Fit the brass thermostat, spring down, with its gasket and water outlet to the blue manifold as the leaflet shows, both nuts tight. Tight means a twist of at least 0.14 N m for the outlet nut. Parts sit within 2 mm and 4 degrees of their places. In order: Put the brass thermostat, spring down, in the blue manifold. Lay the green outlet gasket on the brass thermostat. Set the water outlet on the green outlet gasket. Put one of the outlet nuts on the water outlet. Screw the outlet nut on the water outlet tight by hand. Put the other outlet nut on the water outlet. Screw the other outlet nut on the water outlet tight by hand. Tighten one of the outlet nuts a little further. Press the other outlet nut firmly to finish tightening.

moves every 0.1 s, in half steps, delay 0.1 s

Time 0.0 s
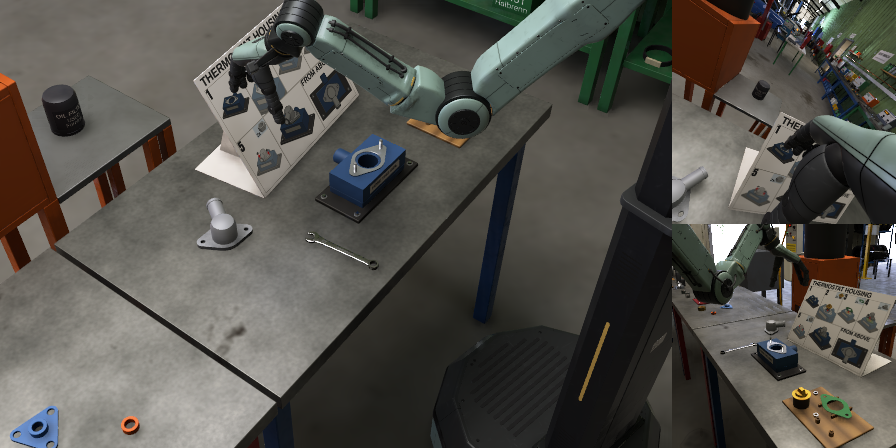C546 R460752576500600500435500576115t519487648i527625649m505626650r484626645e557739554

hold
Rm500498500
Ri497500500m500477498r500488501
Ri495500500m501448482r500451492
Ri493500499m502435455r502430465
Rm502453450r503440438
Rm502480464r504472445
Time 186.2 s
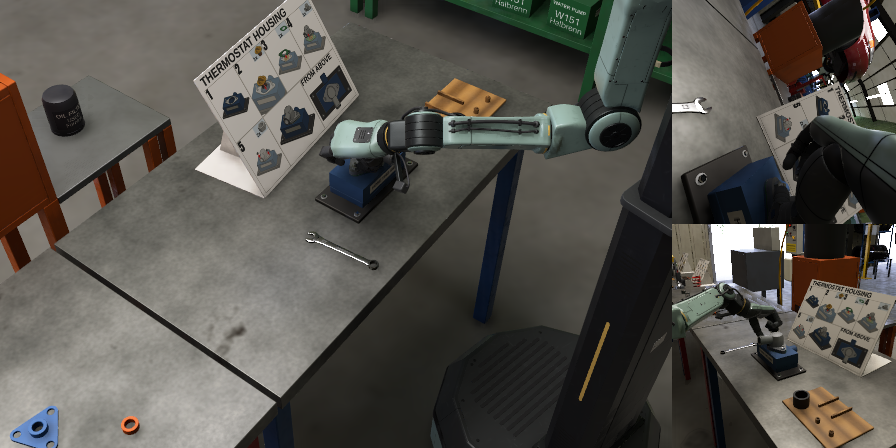C546 R505797578493587548404481521014t519530631i524574631m508552590r487548580e623746552

R460500498t508522492
R458498498
R457500500
Rt510524491
R463502500
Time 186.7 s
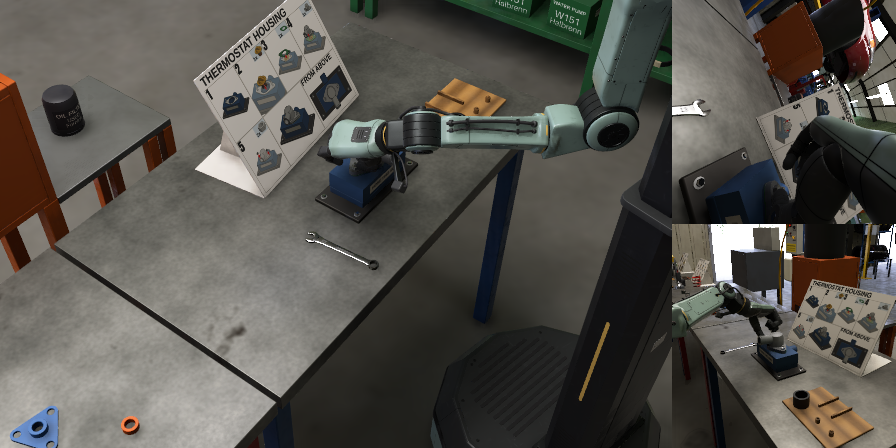C546 R504796578493587548404481521017t518527634i524574631m508552590r487548580e622746552

Rt511526490
hold
Rt512527491
R468504500500502506500t513527491
R471504501
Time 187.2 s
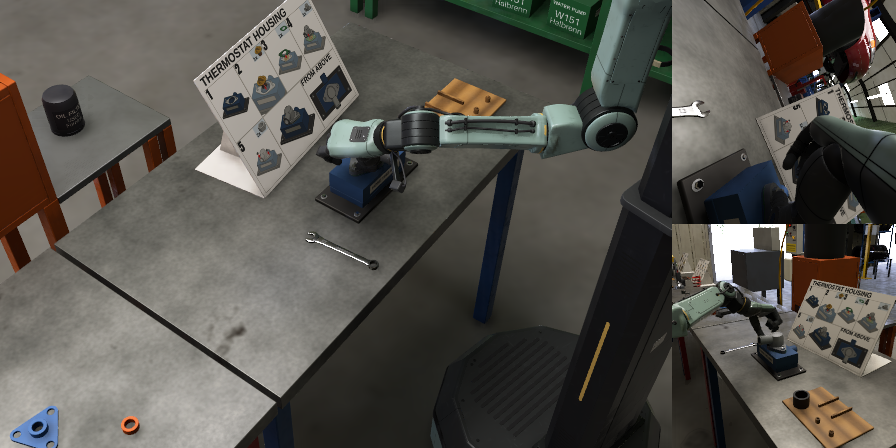C546 R503796578493587549404481521019t518525635i524574631m508552590r487548580e622746552

R474506500500502504500
R477508499500504504500t514528491
hold
Rt514528491
R475506498t514528491
hold
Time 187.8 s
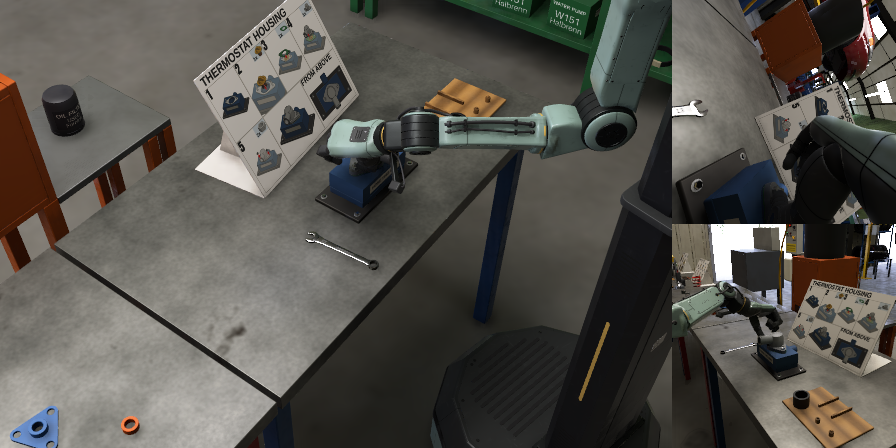C546 R504796578494587549404481522018t519526634i524574631m508552590r487548580e622746552

Rt515529491
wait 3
Rt515529490
hold
hold
Rt515529490
Rt508524491
Rt492494501
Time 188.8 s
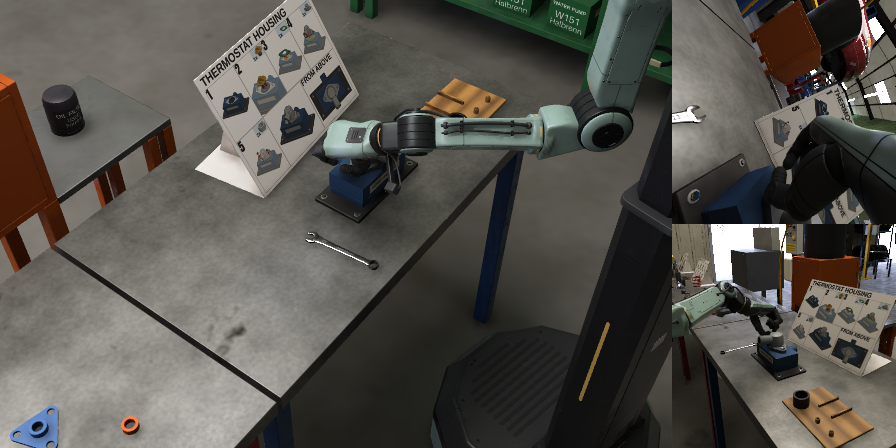C546 R500796577493587549405480523000t534552626i524574631m508552590r487548580e621746552

Rt489487503
R505494498t491487503
R501496498
R494498498
Rt499499500
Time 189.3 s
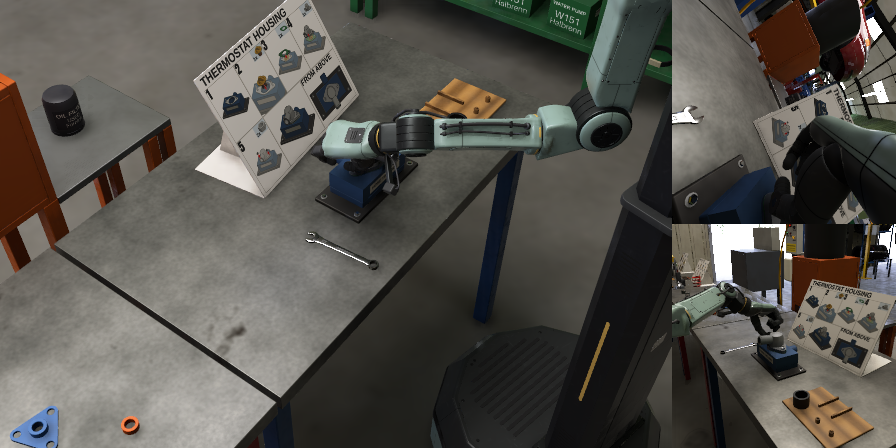C546 R500796577493587549405479523005t523539628i524574631m508552590r487548580e620746552

hold
hold
hold
R500496500
R501490498
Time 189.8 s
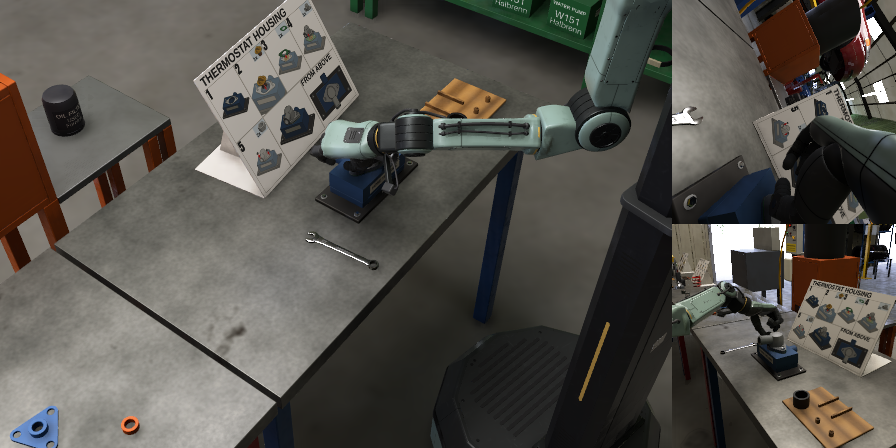C546 R500796577493587549405479523006t522538628i524574631m508552590r487548580e620746552

R503482497
R505476498
R504470500
R502464501
R508458508498502499500
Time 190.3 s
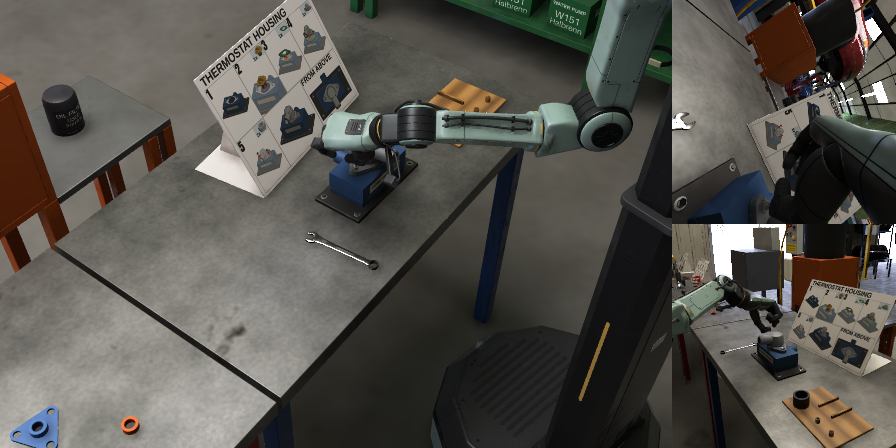C546 R501788577492587549405479523006t522538628i524574631m508552590r487548580e621746552

R515458515494504500500
R528470527483512499500
R538484535474518500500
R539492536470520500500
R539498536470522500500
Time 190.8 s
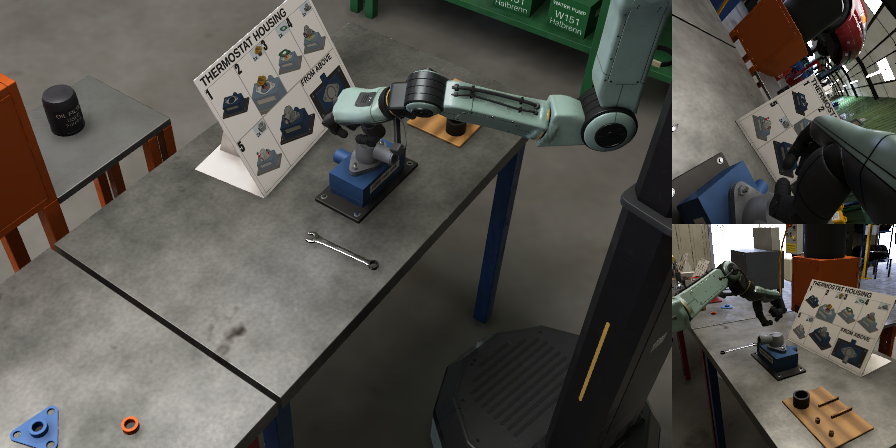C546 R509781583497595532409484538006t522538628i524574631m508552590r487548580e624746552

R539502538470522500500
R539504538471522501500
R539502538471520501500
R538500535474518500500
R530502527483514499500
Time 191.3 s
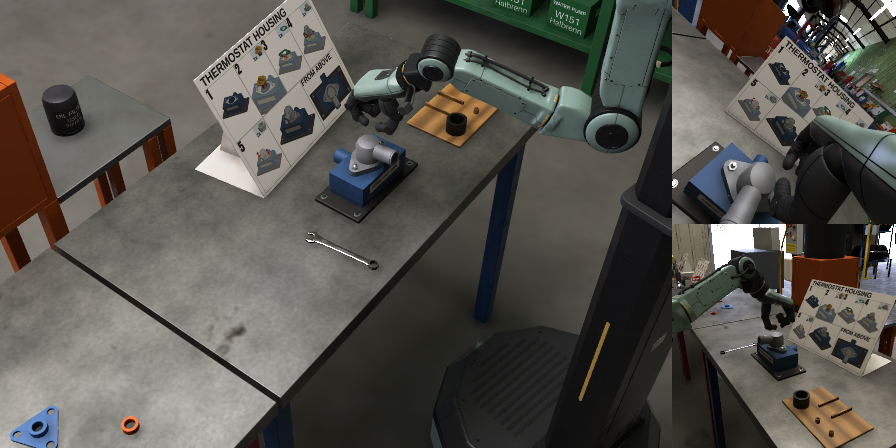C546 R519782591499600506417496556006t522538628i524574631m508552590r487548580e627746551

R519502517492508499500
R510500508
hold
hold
hold
R505488504t500497500i500503499
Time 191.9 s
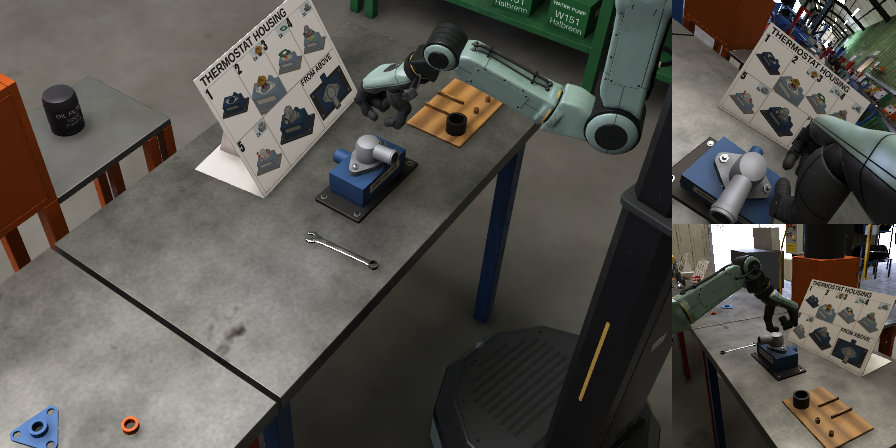C546 R523782594500600501420500560006t522538628i524574631m508552590r487548580e628746550

R510474508t500493501i499507500
R520460515t500490501i499510500
R531448524t500489501i499511500
R541448526t499489502i498511502
R547456528t498489507i498510507
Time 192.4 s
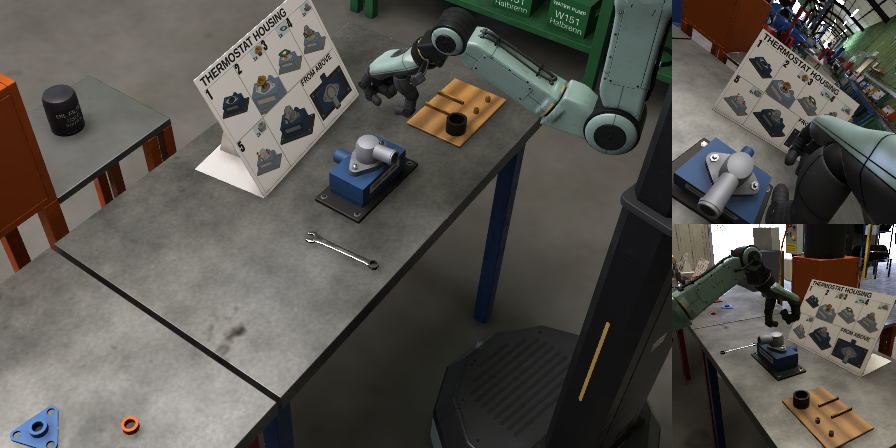C546 R527774598500600501420499560020t522529629i523584631m508552590r487548580e628746549

R548466526t497489513i497510513
R542472524t498490515i498510516
R530482517t500491512i500506511
R517490511t502489506i500508505
R508496506t502489502i500510501
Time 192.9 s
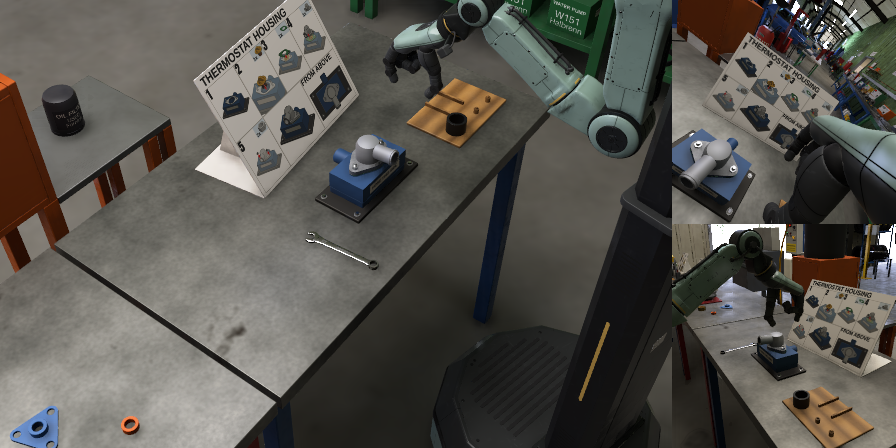C546 R539765604499600501420499560046t519512646i519601649m508552590r487548580e630745547

Rt500490501i500513501
Rt500489500i500512500
Rt498488500i500510500
Rt499488498i500509498
hold
